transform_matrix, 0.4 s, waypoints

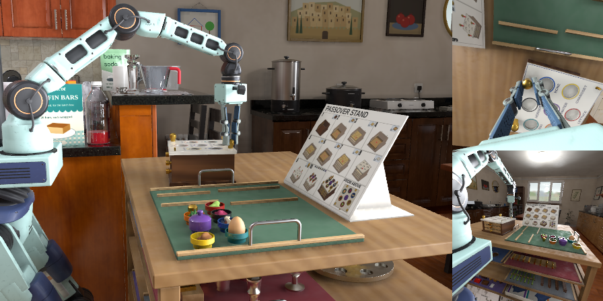R 643 112 149, 0 1 -100, -90 -43 0, 24. Base. Camera 283 -1374 376, 22 96 -17, 97 -23 1
matrix: 0.435 -0.901 0.000 0.643 -0.901 -0.435 0.006 0.112 -0.005 -0.003 -1.000 0.149; gripper: 0.024
base: 0.000 0.000 0.000

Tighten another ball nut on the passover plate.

matrix: -0.207 -0.978 0.001 0.643 -0.978 0.207 0.002 0.111 -0.002 -0.001 -1.000 0.150; gripper: 0.000
